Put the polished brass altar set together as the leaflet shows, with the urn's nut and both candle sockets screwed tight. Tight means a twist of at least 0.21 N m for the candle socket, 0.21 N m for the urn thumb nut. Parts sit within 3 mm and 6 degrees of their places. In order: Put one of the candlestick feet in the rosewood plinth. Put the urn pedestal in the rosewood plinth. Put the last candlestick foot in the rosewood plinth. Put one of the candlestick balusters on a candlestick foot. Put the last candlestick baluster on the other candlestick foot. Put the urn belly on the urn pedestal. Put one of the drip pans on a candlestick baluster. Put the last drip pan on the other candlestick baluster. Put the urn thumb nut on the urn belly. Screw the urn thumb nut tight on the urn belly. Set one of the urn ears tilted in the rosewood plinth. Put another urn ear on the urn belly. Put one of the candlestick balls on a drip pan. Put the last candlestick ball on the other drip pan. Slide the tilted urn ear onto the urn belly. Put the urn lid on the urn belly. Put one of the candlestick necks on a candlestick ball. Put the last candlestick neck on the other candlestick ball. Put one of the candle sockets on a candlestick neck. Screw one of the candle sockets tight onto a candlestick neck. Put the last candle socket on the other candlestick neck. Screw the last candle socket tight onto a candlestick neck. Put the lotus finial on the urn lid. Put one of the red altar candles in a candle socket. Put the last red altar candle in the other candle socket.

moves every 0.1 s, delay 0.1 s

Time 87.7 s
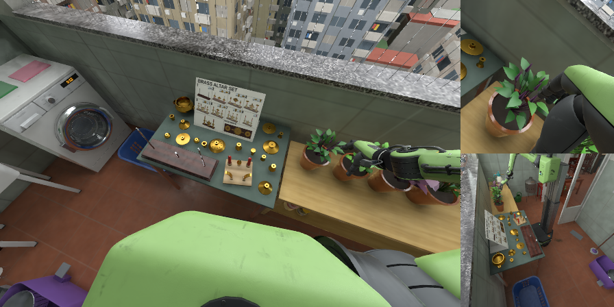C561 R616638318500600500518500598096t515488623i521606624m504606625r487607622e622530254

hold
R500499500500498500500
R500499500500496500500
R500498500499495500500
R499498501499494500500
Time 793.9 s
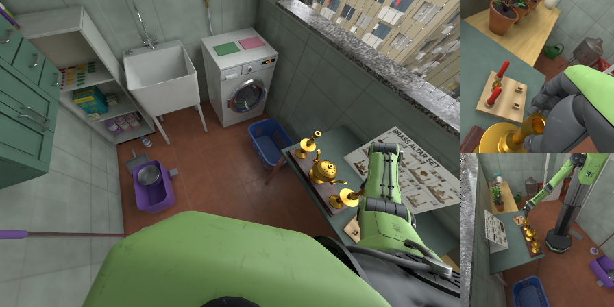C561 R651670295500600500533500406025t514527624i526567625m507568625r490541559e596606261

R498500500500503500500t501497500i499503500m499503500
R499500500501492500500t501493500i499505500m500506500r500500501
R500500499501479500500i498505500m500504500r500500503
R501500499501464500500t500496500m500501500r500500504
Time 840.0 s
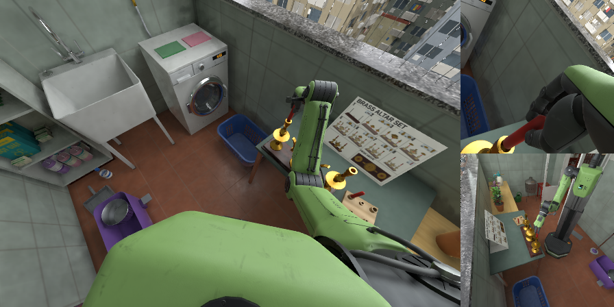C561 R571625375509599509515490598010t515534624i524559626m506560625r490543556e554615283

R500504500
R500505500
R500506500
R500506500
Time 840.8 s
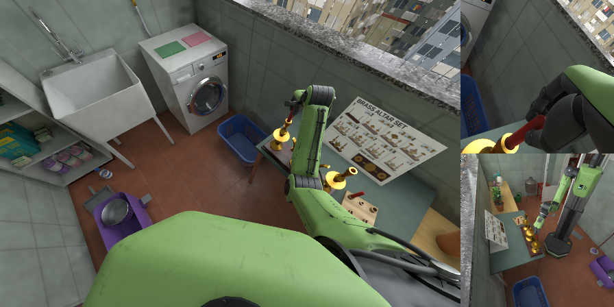C561 R571628375509599510515489598010t515534624i524559626m506560625r490543556e554616282

R500506500
R500508499
R500507500
R500505500
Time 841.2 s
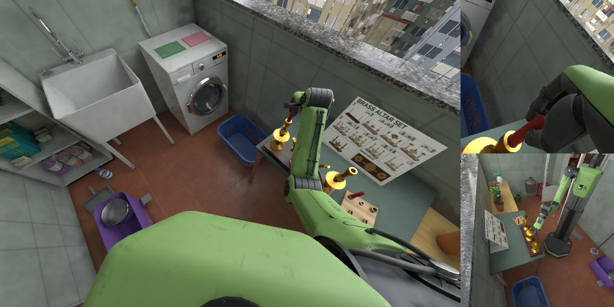C561 R571631374509599509515489598010t515534624i524559626m506560625r490543556e554617281

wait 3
Rt501507498i499496498m500498499
Rt500501500i500499500m500499500
Rt500498500i500501500m500502500
Rt500497500i500503500m500503500
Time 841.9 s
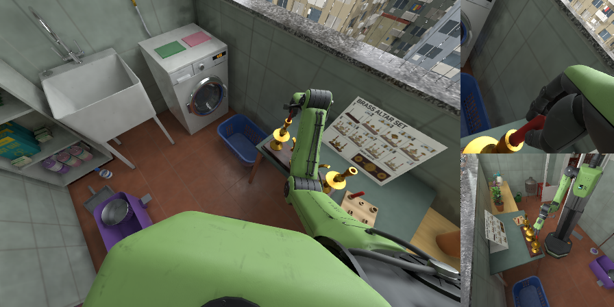C561 R571632374509599510515489598011t515534624i525560626m506560625r490543556e554617281

Rt500496500i500504500m500504500
Rt500493500i500509500m500508500r500499502
Rt500492500i499509500m500507500r500499505
Rr500499505
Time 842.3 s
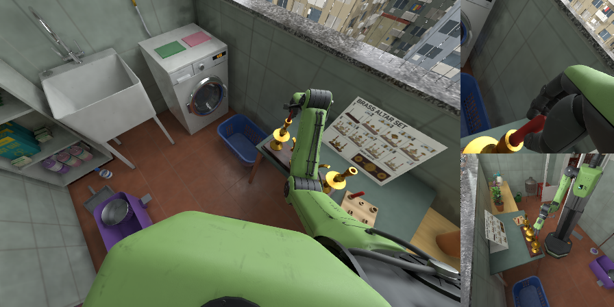C561 R571632374509599510515489598020t515529625i525564626m506565625r490543556e554617281

Rr500499505
Rr500499505
Rr500499505
Ri500499500
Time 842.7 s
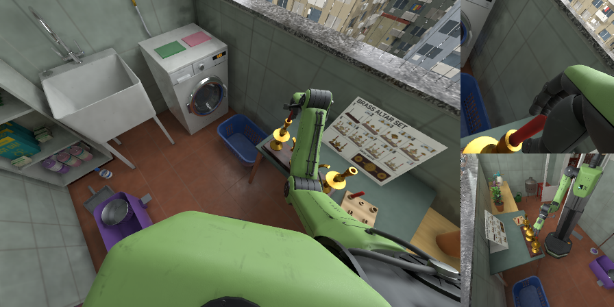C561 R571632375509599510515489598032t515523625i524571626m506570625r490541563e554617281

R500495500
R500487500
R502480500500501500500t500499500i500501500m500502501
R506477500499502500500
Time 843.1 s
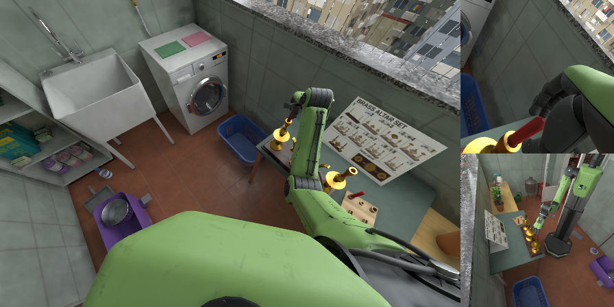C561 R571629374509599510515489598031t515523625i524570626m506570625r490541566e554616281

R514484500499505501500
R524496500499509502500
R526511500499509502500
R522518502501506500500
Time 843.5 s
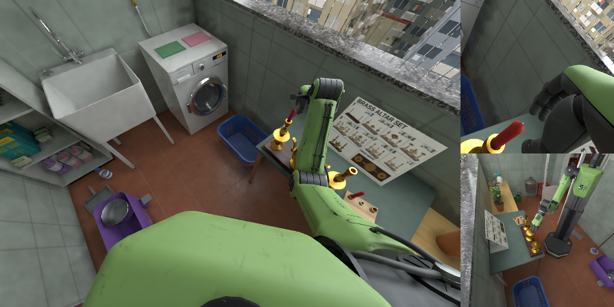C561 R577623374508599508523490597034t515522625i524571626m507571626r490541566e559613284

R513517502502503499500
R506509500
hold
hold
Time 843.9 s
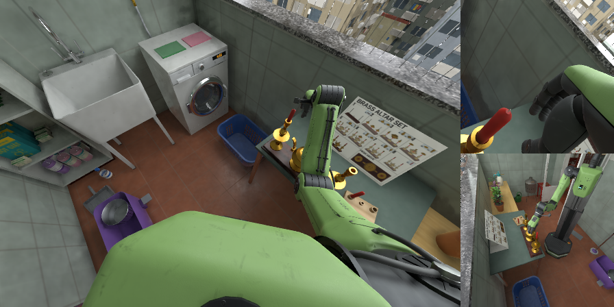C561 R583629375509599509528489595034t515522625i524571626m507571626r490541566e561614282

hold
B496500500
B486500500
B476500500
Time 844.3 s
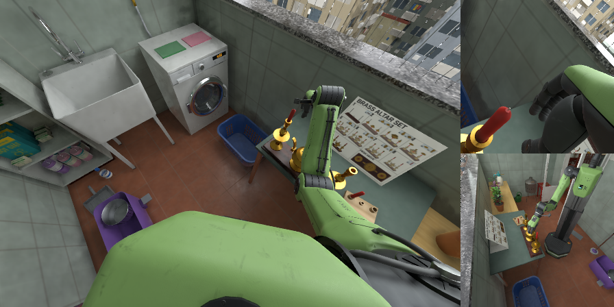C561 R583629375509599509528489595034t515522625i524571626m507571626r490541566e561614281

B476500500
B487500499
B497500491
B501500477
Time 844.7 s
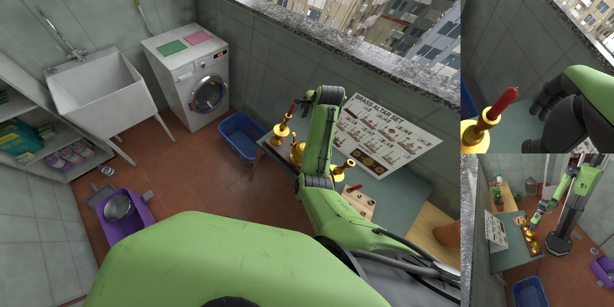C561 R583628376509599509528488595034t515522625i524571626m507571626r490541566e562614284

B501500460
R502499498 B500500445
B500500434
B500500429
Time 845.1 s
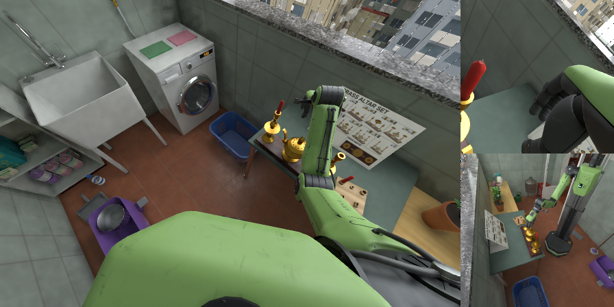C562 R583629374509599508528489595034t515522625i524571626m507571626r490541566e562614281

R499501501500500500500 B500500429
B500500434
R500500500 B500500442
B500500453
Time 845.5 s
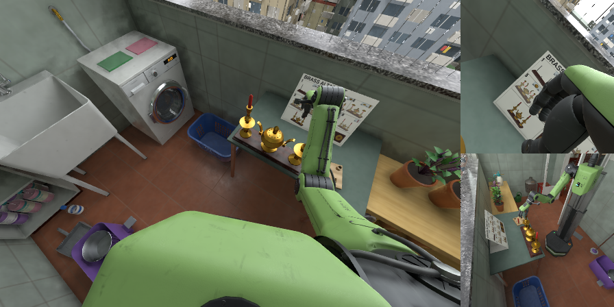C561 R583629375509599509528489595034t515522625i524571626m507571626r490541566e562614281

R500499499 B500500469
R498500501 B500500486
hold
R498500502
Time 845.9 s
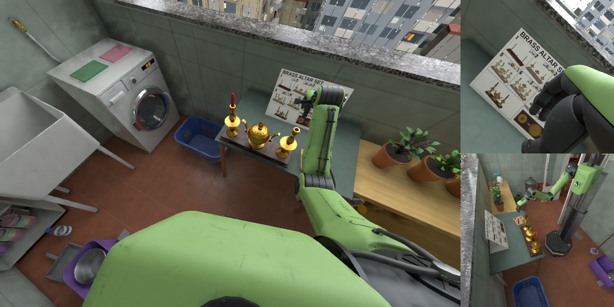C561 R583629375509599509528489595034t515522625i524571626m507571626r490541566e561614282

hold
hold
hold
hold
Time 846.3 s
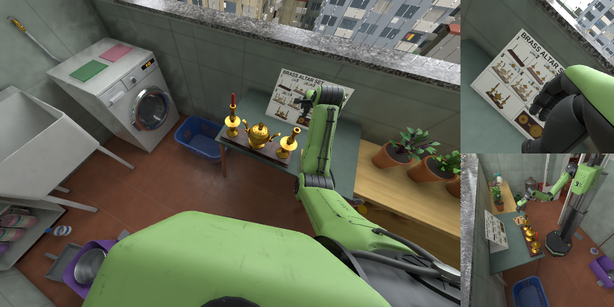C561 R583629375509599509528489595034t515522625i524571626m507571626r490541566e561614282

hold
R506507498500502500500
R514515495500504500500
R521523492500506501500
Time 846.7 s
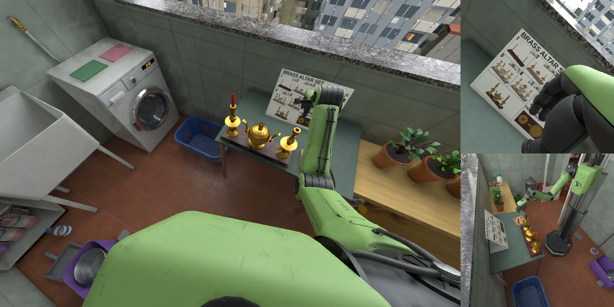C561 R584630375509599509529489595034t515522625i524571626m507571626r490541566e562614281

R525528491501508501500
R529534489501509501500
R531536488501510501500
R533537487501510501500
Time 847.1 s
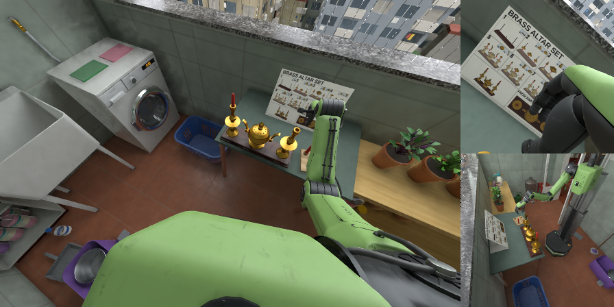C561 R593641371509599508539489591034t515522625i524571626m507571626r490541566e566617276

R533538487502509501500
R532539488502509501500
R529540488501508501500
R524538490501506501500
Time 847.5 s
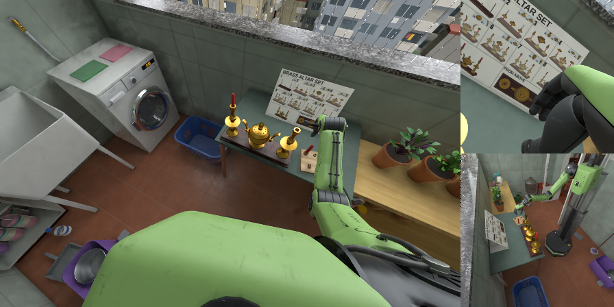C561 R607658366508599509552488585034t515522625i524571626m507571626r490541566e572618270

R517536492501504501500
R511530494
R506523497
R502513499
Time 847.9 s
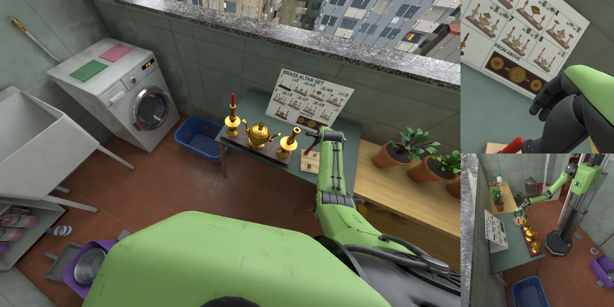C561 R614673363507599509557489581034t515522625i524571626m507571626r490541566e574618269

hold
hold
hold
R501508498500499500500
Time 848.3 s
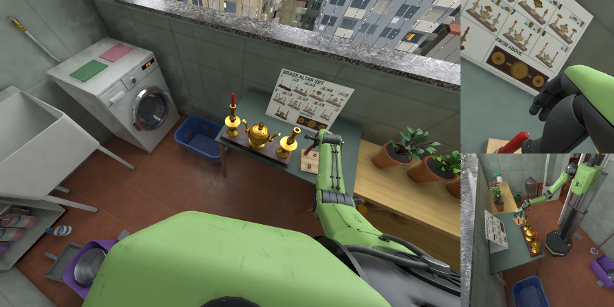C561 R615676363507599510557488581034t515522625i524571626m507571626r490541566e574618269

R502516497
R501522498500499500500
R500521500500498500500
R499519500
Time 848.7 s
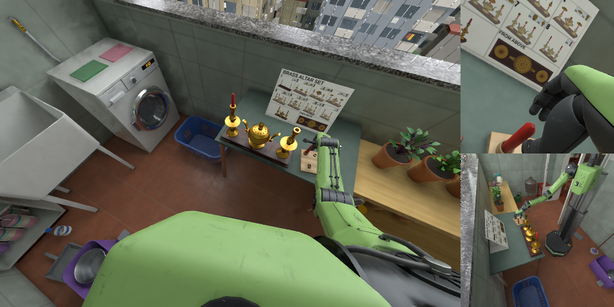C561 R615683362507599510556488582034t515522625i524571626m507571626r490541566e574617270

R500514500
R500508500
hold
hold
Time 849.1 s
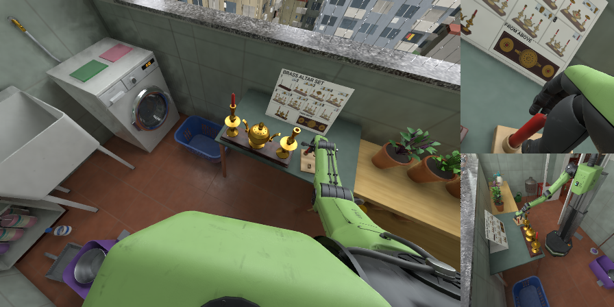C561 R615688362506599510555488583034t515522625i524571626m507571626r490541566e573615274

Rt500505500i500494500m500495500
Rt500506500m500494500
Ri500493500m500494500
Rt500505500i500493500m500494500
Rt500505500i500493500m500494500
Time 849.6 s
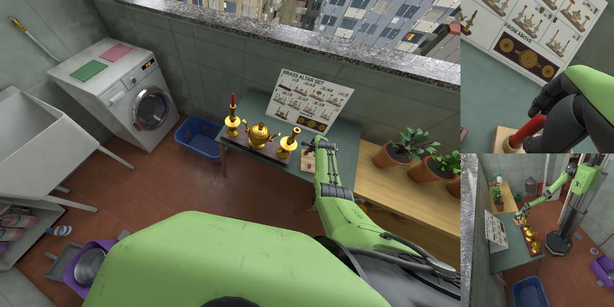C561 R615688362506599510555488583023t515527625i524565626m507566626r490541566e573615274

Ri500493500m500494500
Rt500505500i500493499m500493499
Rt500500499i500498499m500494499
Rm500494499
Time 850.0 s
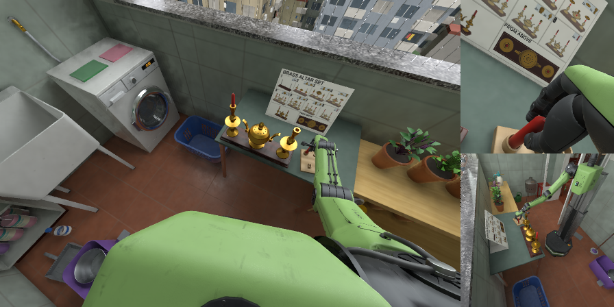C561 R615688362506599510555488583013t515531625i524559626m507559626r490541566e573615274

Rt501506498i499496499m500499499
Rt501512498i499494499m499498499r500500498
Rt501514497m499498498r500500497
Rt501512497i499494498
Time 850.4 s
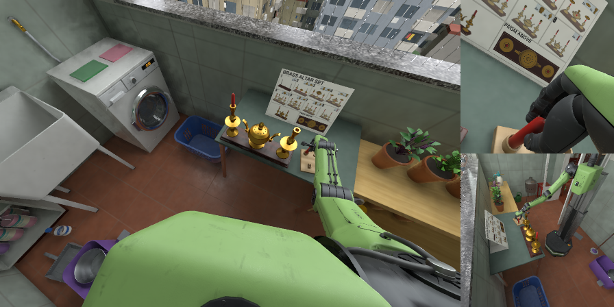C561 R615688362506599510555488583011t515531624i524557626m507557625r490541566e573615274

Ri498493497m500496498r500500497
R500495500i498492497r500500497
R500489500
R500482500500501500500r500500497
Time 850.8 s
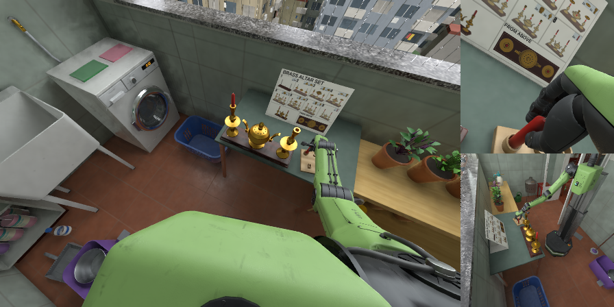C561 R615687362506599510555488583010t514532624i524558626m506557625r490541562e573616273

R499479499500502500500t502511497
R500478500m500495498r500501497
R500480500500501500500i498492497r500501497
R500487500t502512497
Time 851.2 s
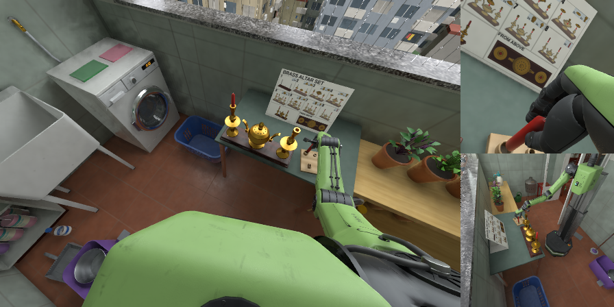C561 R615679362507599510557488582010t514532624i524558626m506557625r490541559e574618270

Ri498491497r500501498
hold
Rt502513496r500501499
R500498501
